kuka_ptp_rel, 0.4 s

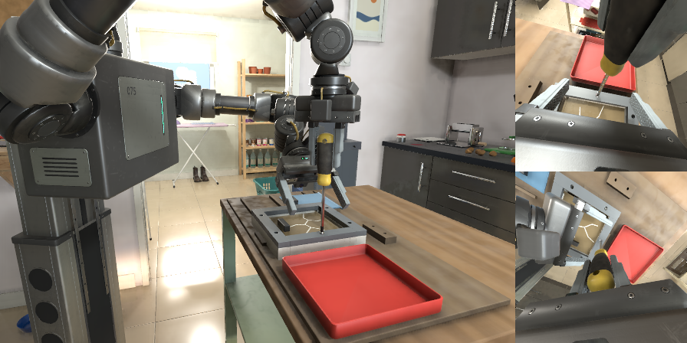R joints 133 5 -129 94 -53 40 -68, 533 -92 1104, 1 0 -100, 91 -41 1, 33. L joints 86 21 -91 111 -38 -22 102, 527 -77 1007, 33 -72 -61, -91 -41 0, 110. Torso joints 730. Base. Camera 474 -670 1216, -12 97 -23, 99 12 0

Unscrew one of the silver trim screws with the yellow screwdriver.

R: PTP_REL {A1 0.09, A2 -0.52, A3 -0.07, A4 -0.16, A5 -0.26, A6 0.32, A7 -47.80}
R: GRIP(0.3)
L: PTP_REL {A1 -0.03, A2 0.05, A3 -0.01, A4 0.06, A5 0.03, A6 -0.04, A7 -0.02}
